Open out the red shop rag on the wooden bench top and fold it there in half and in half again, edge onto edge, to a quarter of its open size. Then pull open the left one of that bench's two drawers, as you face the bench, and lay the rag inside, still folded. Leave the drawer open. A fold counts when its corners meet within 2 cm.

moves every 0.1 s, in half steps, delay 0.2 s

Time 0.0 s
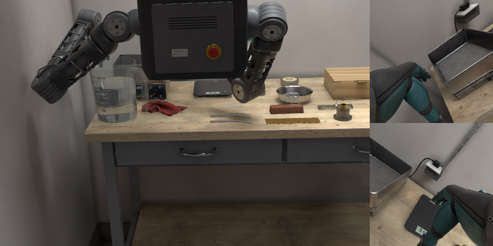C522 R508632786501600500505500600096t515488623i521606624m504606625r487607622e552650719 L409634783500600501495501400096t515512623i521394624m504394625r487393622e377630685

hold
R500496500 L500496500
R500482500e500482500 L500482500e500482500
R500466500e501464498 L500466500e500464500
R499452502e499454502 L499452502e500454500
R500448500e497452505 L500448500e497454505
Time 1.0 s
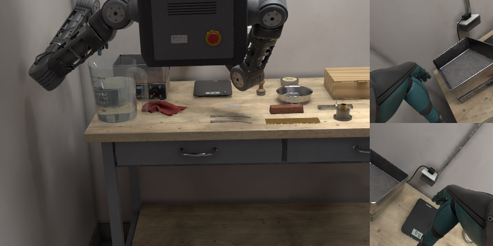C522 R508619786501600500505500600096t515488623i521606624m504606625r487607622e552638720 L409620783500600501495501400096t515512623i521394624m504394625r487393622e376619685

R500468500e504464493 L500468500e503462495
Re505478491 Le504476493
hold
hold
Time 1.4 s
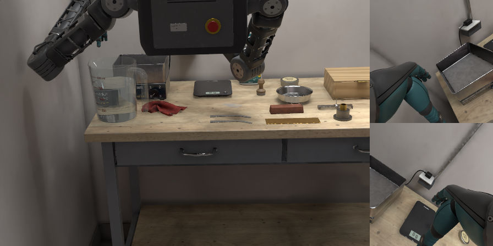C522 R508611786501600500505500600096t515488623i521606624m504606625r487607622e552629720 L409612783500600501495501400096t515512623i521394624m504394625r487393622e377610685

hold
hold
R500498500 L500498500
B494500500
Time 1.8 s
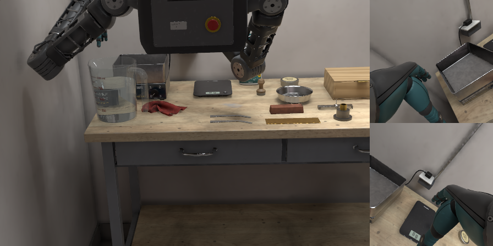C522 R508611786501600500505500600096t515488623i521606624m504606625r487607622e552629719 L409613783500600501495501400096t515512623i521394624m504394625r487393622e377609684

B482500500
B467500500
B454500501
B445500501
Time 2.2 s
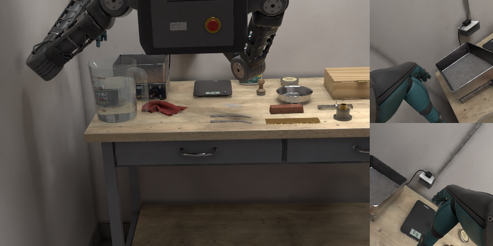C522 R507611781501600500505500600096t515488623i521606624m504606625r487607622e552629716 L408612779500600501495501400096t515512623i521394624m504394625r487393622e377609682

B441499501
B442499500
B446500500
B454501500
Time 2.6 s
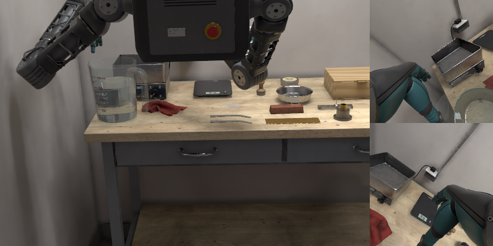C522 R506611757501600500505500600096t515488623i521606624m504606625r487607622e551629694 L407613754500600501495501400096t515512623i521394624m504394625r487393622e376609659

B466500501
B480499500
hold
hold
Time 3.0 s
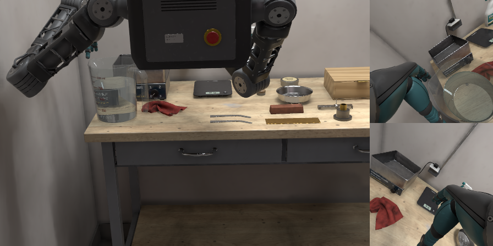C522 R505611738501600500505500600096t515488623i521606624m504606625r487607622e550629674 L406613735500600501495501400096t515512623i521394624m504394625r487393622e375609638

hold
hold
hold
hold
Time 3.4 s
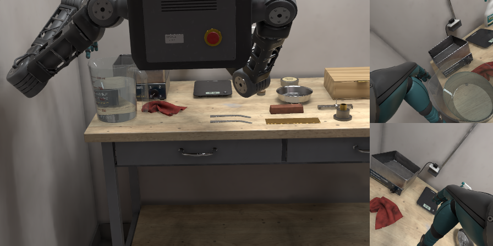C522 R505611739501600500505500600096t515488623i521606624m504606625r487607622e550629672 L406613735500600501495501400096t515512623i521394624m504394625r487393622e375609637

hold
R483530520500502500500t500503501i500497501m500496500r500497500e523496511 L520500521500502500500t500497501i500503501m500504500r500504500
R468562539500504500500t500512501i500488501m500488500r500488500e545490526 L541500540t500489501i500512501m500512500r500512500
R464574551500506500500m500488500r500488500e550484534 L549498551500504500500t500488501m500512500r500512500
R465574549499508502500t500513500i500488500m500488500r500489500e538480534 L548498549t500487500i500512500m500512500r500512500
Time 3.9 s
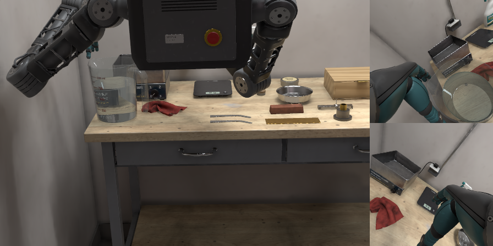C522 R504613740501600500505500600096t515488623i521605624m504606625r487606622e552628673 L408613737500600501494501400096t515512623i521395624m504394625r487394622e374608639

R463576548501508503500t500511500i500490500m500488500r500488500e518484524 L549498547500504500500t500489500i500510500m500512500r500512500
R463576548501506503500t500512500i500488500m500488500r500488500e508484523 L549498547t500488500i500512500m500512500r500512500
R469574542501506503500t500514500i500489500m500488500r500488500e498488515 L548498549501504498500t500487500i500511500m500512500r500512500
R474574536502506501500t500512500i500489500m500488500r500488500e499490513 L546498545t500488500i500511500m500512500r500512500
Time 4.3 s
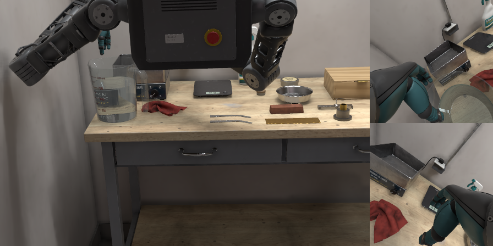C522 R496630750501600500511500599072t515504624i521590626m504590625r488591622e559625680 L418612747499600500492500400071t515496624i521410626m504410625r488410622e373604653

R481576528502504501500t500510500i500488500m500488500r500488500e503492511 L528500528500502500500t500490500i500512500m500512500r500512500
R489576523500506500500t500509500i500489500m500489500r500489500e499498502 L511500509t500491500i500511500m500511500r500510500
R489576519499506502500t500504500i500494500m500495500r500495500e496500500 Lt500493500i500506500m500505500r500505500
R489572515501504503500t500503500i500497500m500497500r500497500e500494507 Lt500497500i500503500m500503500r500503500
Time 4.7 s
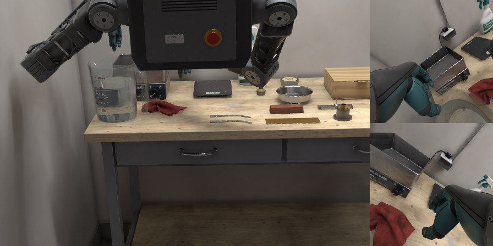C522 R491646758501600500515500599042t515518624i521575626m504575625r488576622e559622683 L427612756500600500490500400042t515482624i521425626m504425625r488425622e378605665

R496542511502502501500t500499500i500498500e505492507 Lt500501500
R501514505t500506499i500495499m500497499e502496504 Lt500495499i500504499m500503499
Rt500502500i500499500m500499500 Lt500499500i500501500m500501500
Rt500502500i500501500 Lt500494499i500503499m500502499
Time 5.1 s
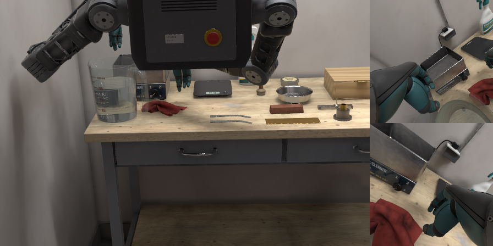C522 R489659762500600500518500598031t515523625i521569626m504569625r488569622e559621684 L427612756500600500490500400030t515477625i521431626m504431625r488431622e378605665

R500504500500502500500 Lt500501500i500498500m500499500
R501528503500504500500
R501554505500504500500
R501562505500504500500e497500501
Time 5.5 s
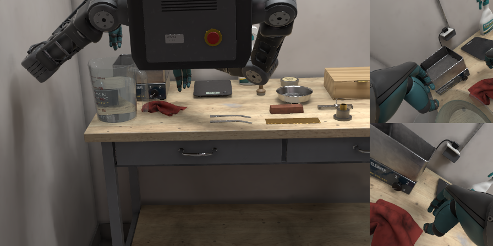C522 R489660762500600500519500598028t515525624i521568625m504568625r488569622e559621684 L427612756500600500490500400024t515473624i521434625m504433625r488431622e378605665

R500556504e502492508
R500540500500502500500e502496504
R500526493
R497518489
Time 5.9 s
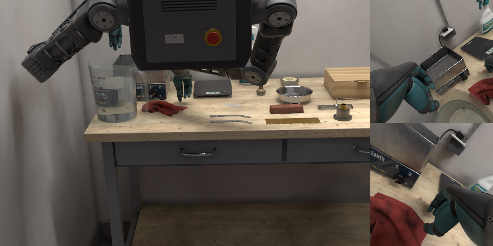C522 R489672763500600500521500598028t515525624i521568625m504568625r488569622e558621684 L427612756500600500490500400028t515475624i521432625m504432625r488431622e378605665

R499512490
R499510495
R499512497
R499510497
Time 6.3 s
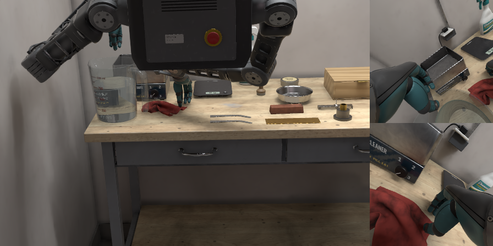C522 R489676761500600500522500598028t515525624i521568625m504568625r488569622e558622683 L427612756500600500490500400028t515475624i521432625m504432625r488431622e378605665

hold
hold
hold
R500504500
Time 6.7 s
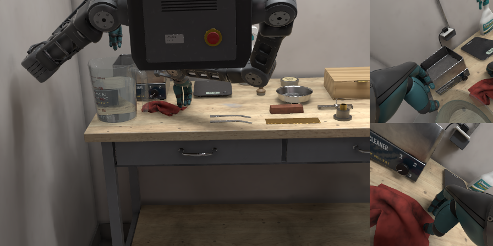C522 R489678761500600500522500598028t515525624i521568625m504568625r488569622e558622683 L427612756500600500490500400028t515475624i521432625m504432625r488431622e378605665

R500510500
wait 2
R501508498
hold
Rt501505500i500495500m500495500r500495500
hold
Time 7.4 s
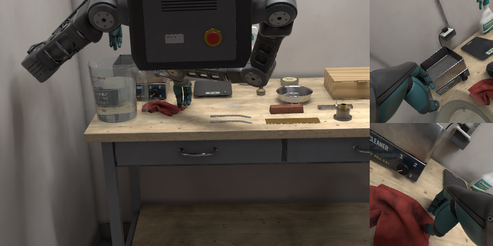C522 R489678761500600500522500598028t514525624i521568625m504568625r488569622e557622683 L427612756500600500490500400028t515475624i521432625m504432625r488431622e378605665

Ri500495500m500495500r500495500
Rt501505500i500494500m500495500r500495500
Rt501505500i500495500m500495500r500495500
Rt501505500i500494500m500495500r500494500
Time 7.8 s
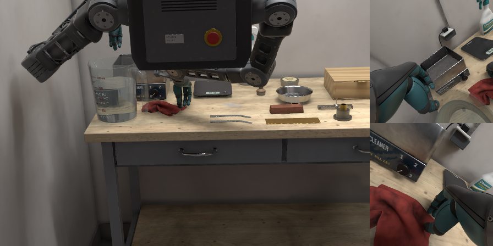C522 R489678761500600500522500598021t514528624i521563626m504563625r488564622e557622683 L427612756500600500490500400028t515475624i521432625m504432625r488431622e378605665

Rt501505500i500493500m500495500r500494500
Rt501506500i500494500m500495500r500494500
Rt501506500i500493500m500494500r500494500
Rt500506500i500492499m500494500r500494500
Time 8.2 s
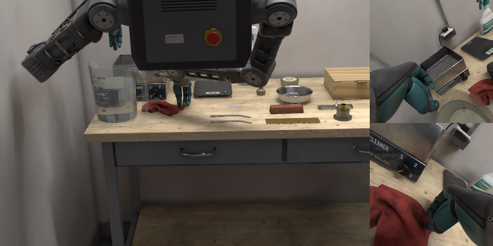C522 R489678761500600500522500598010t515532625i521557626m504557626r488557622e557622683 L427612756500600500490500400028t515475624i521432625m504432625r488431622e378605665

Rt500507499i500493498m500494499r500494500
Rt500504499i500494498m500494499r500494500
Rt501507498m500499499
Rt501511497i499494498m500499499
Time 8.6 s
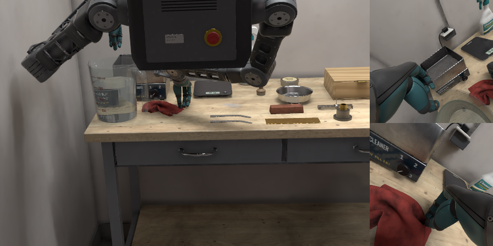C522 R488678761500600500522500598000t514536625i521549625m504550625r487550622e557622683 L427612756500600500490500400028t515475624i521432625m504432625r488431622e378605665

R504506498t502513496i499493498m500499499
R504496498
R503484499 L500500500
R502474501
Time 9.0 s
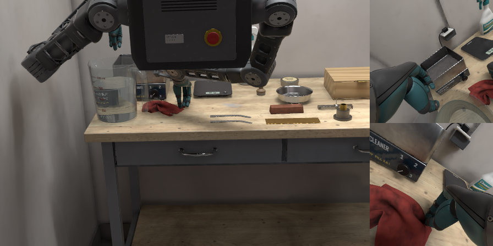C522 R489678761500600500522500598000t515537625i521549625m504549625r487547622e557622683 L427612756500600500490500400028t515475624i521432625m504432625r488431622e378605665

R499470502
R500482500
R500494500
hold
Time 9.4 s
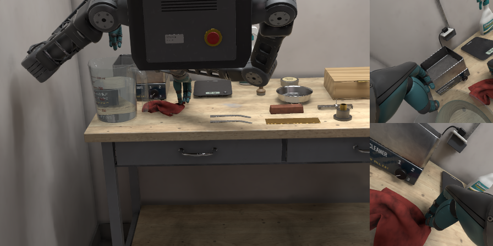C522 R489673761500600500522500598000t514538625i521549625m504549625r487547622e558622683 L427612756500600500490500400028t515475624i521432625m504432625r488431622e378605665

hold
hold
hold
R502500501
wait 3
R517502487 L532500509500502500500
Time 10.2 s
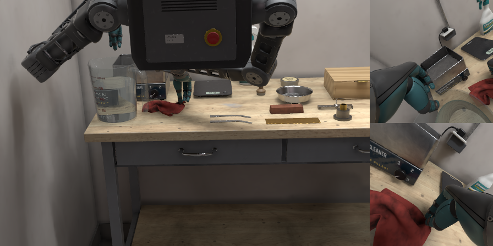C522 R489673761500600500522500598000t514538625i521549625m504549625r487547622e558622683 L427612756500600500490500400028t515475624i521432625m504432625r488431622e378605665

R536504474500498500500 L564500517500506500500
R549506468500496500500e557516482 L581500519500508500500
R544506468e557512482 L579500520500506500500
R541506469500498500500 L576500521500506500500
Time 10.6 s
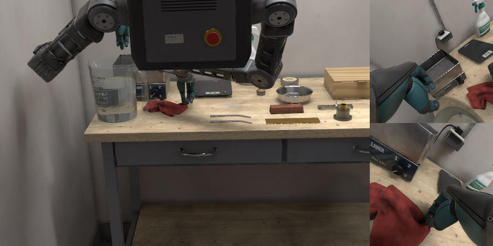C522 R494673758500600500521500598000t514538625i521549625m504549625r487547622e563624681 L436612758500600500487500401028t515475624i521432625m504432625r488431622e382607670

R544506472500496500500 L577500519500508500500
R550504478500494500500 L579500520501508498500
R555502485500492500500 L577500519501506498500
R558502492500492500500 L575502518500506500500
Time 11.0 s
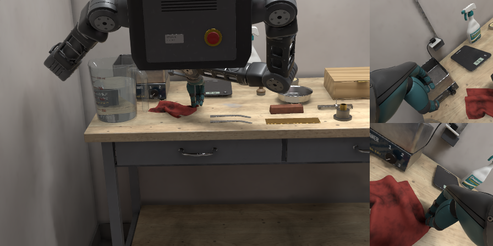C522 R504675751500600500518500598000t514538625i521549625m504549625r487547622e575626677 L452612763500600500482500402028t515475624i521432625m504432625r488431622e392609681

R559502497498490499500 L576504516500506500500
R559500502497490501500e559486490 L575510511500506500500
R558500508499492502500 L573514505501506498500
R555500513500492500500 L572516503
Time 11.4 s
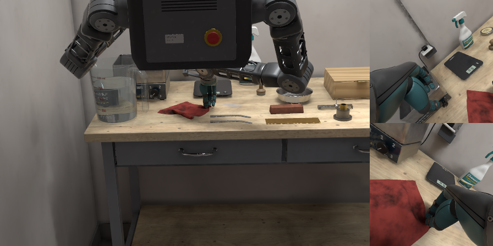C522 R516675750500600500511500599000t514538625i521549625m504549625r487547622e587626673 L469613766500600499478499402028t515475624i521432625m504432625r488431622e403610689

R551502516500492500500 L573518501500504500500
R549500519500492500500 L573520501500506500500
R551500520500492500500 L572520503
R549502519500492500500 L571520502502504501500
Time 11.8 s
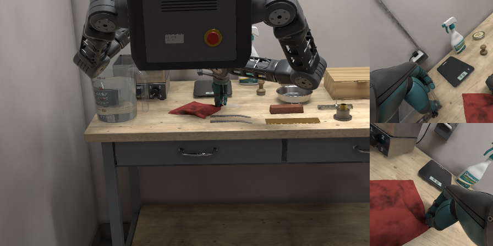C522 R528675752500600500505500600000t514538625i521549625m504549625r487547622e597623671 L485617767500600499474499403028t515475624i521432625m504432625r488431622e414611694

R547502518500492500500 L568516502502504501500
R531500511 L543510502
L514504499
hold
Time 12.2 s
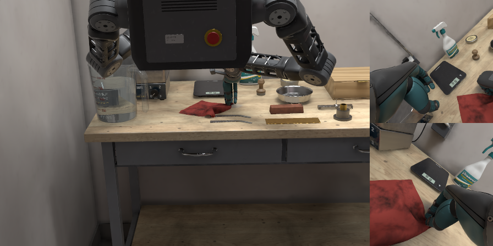C522 R538675756500600500500500600000t514538624i521549625m504549625r487547622e604619669 L500621768499600500472500404028t515475624i521432625m504432625r488431622e424612697

hold
hold
hold
Le522520485
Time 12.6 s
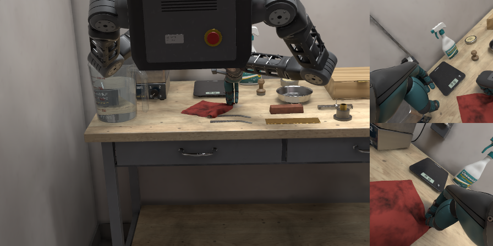C522 R539675756500600500499500600000t514538624i521549625m504549625r487547622e605619669 L500621767500600500472500404028t515475624i521432625m504432625r488431622e426612697

Le548540473
Le561544466
L499500502500500500500e564540465
Le568534466
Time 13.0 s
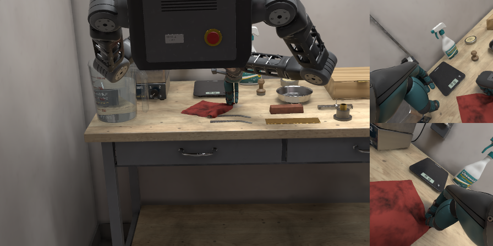C522 R539675756500600500500500600000t514538624i521549625m504549625r487547622e605619669 L500621767500600500472500404028t515475624i521432625m504432625r488431622e431616694

Le572528463
L501502498500500500500e572522463
Le571516465
L498500499e551508476
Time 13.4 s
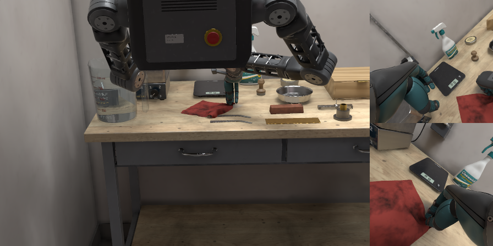C522 R538675756500600500500500600000t514538624i521549625m504549625r487547622e605619669 L500621768500600500471500404028t515475624i521432625m504432625r488431622e445624687

hold
hold
hold
hold
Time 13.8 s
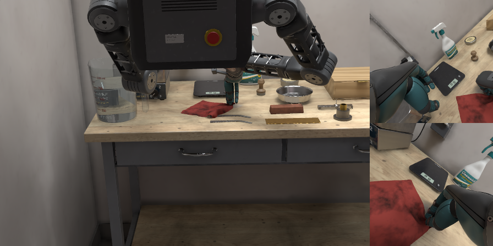C522 R538675756500600500500500600000t514538624i521549625m504549625r487547622e605619669 L500621767500600500471500404028t515475624i521432625m504432625r488431622e456626681

L525532508e479500509
L548564516500498500500e462496517
L554578518500496500500e459490523
L553578517500496500500e464486526
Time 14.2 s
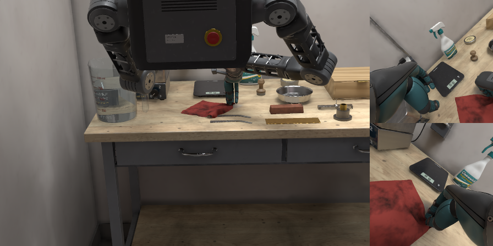C522 R538675756500600500500500600000t514538624i521549625m504549625r487547622e605619669 L504626769500600500471500404028t515475624i521432625m504432625r488431622e454626682

L543580513e468486523
L531580511e471488518
L518580508501502498500e474494508
L509580505e486504496
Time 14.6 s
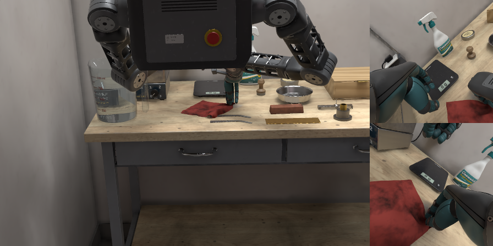C522 R538675756500600500500500600000t514538624i521549625m504549625r487547622e605619669 L514643772499600500474499404028t515475624i521432625m504432625r488431622e446623687

L505580503501504498500
L505574503
L503544502
L502516501
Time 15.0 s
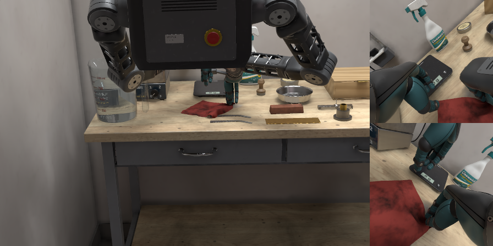C522 R538675756500600500500500600000t514538624i521549625m504549625r487547622e605619669 L515660773500600500472500404028t515475624i521432625m504432625r488431622e443624687

hold
hold
L500476500
L500454500
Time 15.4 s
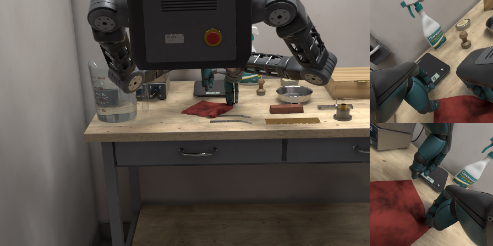C522 R538675756500600500500500600000t514538624i521549625m504549625r487547622e605619669 L516664774500600500472500404028t515475624i521432625m504432625r488431622e444624686

L500444500
L500446500
L499446502e488480525
L499448502e482474531
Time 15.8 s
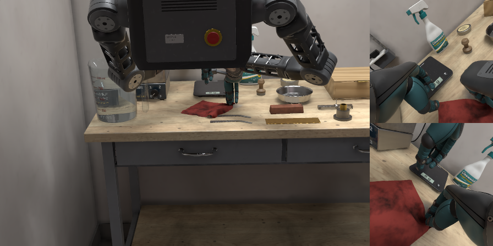C522 R538675756500600500500500600000t514538624i521549625m504549625r487547622e605619669 L516655773500600500472500404028t515475624i521432625m504432625r488431622e444623688

L497468501e488482521
hold
hold
hold
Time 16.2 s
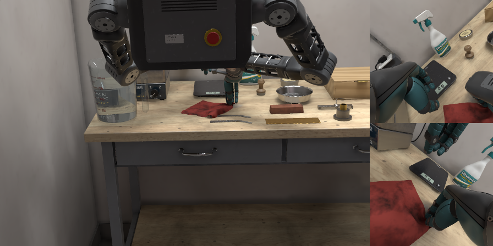C522 R538675757500600500500500600000t514538624i521549625m504549625r487547622e605619669 L515646774500600500472500404028t515475624i521432625m504432625r488431622e441619692

L502500501
L503500499e479480520
L503500499500502500500e460460537
Le456448544
Le460444541
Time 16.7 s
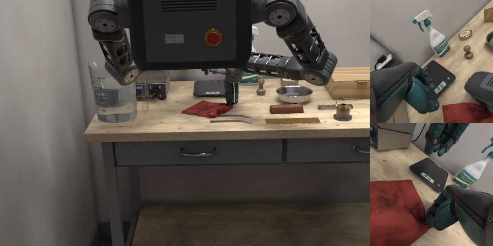C522 R539675756500600500500500600000t514538624i521549625m504549625r487547622e605619669 L516646773500600500471500404028t515475624i521432625m504432625r488431622e439618694

Le465442540
L500500500e472440537
Le477436535
L501500498e481434533
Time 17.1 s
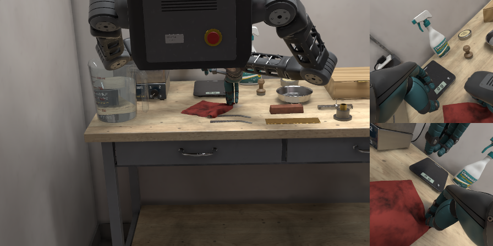C522 R538675756500600500500500600000t514538624i521549625m504549625r487547622e605619669 L516646774500600501471500404028t515475624i521432625m504432625r488431622e431606703

Le486430531
Le493430528
L500500500e498430524
Le501428522
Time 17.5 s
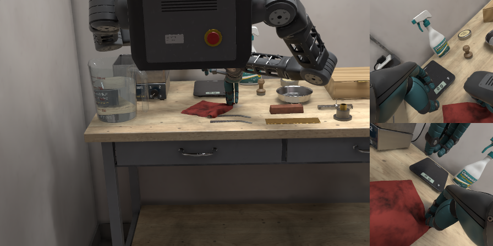C522 R538675756500600500500500600000t514538624i521549625m504549625r487547622e605619669 L516646773500600500471500404028t515475624i521432625m504432625r488431622e427592710

Le511430520
L500500500e512426516
L500500500499502502500e520426514
L498500499e528428512
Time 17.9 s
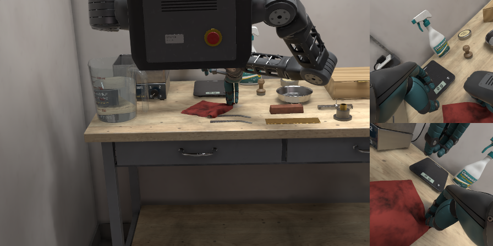C522 R538675756500600500500500600000t514538624i521549625m504549625r487547622e605619669 L516646773500600500471500404028t515475624i521432625m504432625r488431622e427577715

Le530430508
Re498496499 L500500500e526444503
Le513474501
hold
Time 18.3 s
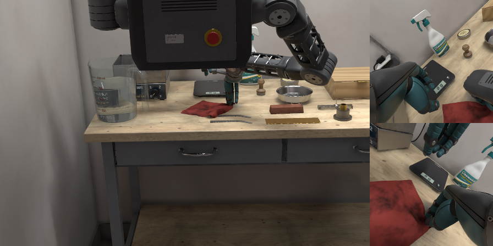C522 R538675756500600500500500600000t514538624i521549625m504549625r487547622e605619669 L516646773500600500471500404028t515475624i521432625m504432625r488431622e432561717

hold
hold
Re500502500 L497528501500504500500e494532499
L496558502500508500500e494556499
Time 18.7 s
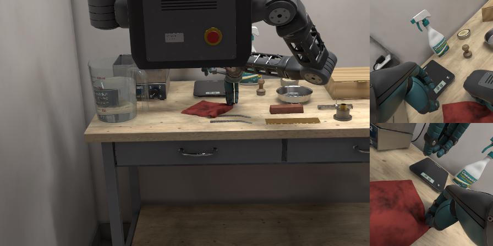C522 R538675756500600500500500600000t514538624i521549625m504549625r487547622e605618669 L516646774500600500471500404028t515475624i521432625m504432625r488431622e434558717

Re506498506 L496572502498510499500e498562496
L498570503500510500500e495564493
L497568505501510498500
L495570501501510498500
